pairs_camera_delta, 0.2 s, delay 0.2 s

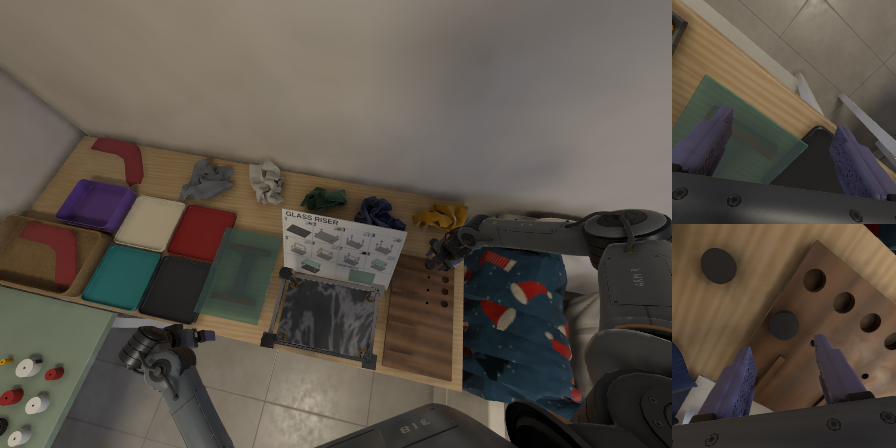R 375 137 947, 0 38 92, 55 77 -32, 57. L -420 348 747, 0 38 92, -96 27 -11, 94. Base. Head -17 68. Camera 1027, 0 -38 -92

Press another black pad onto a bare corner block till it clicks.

R: position x=+2 y=+7 z=+20 rotation rx=+0.0 ry=-0.1 rz=+0.0 | L: position x=+0 y=+0 z=+0
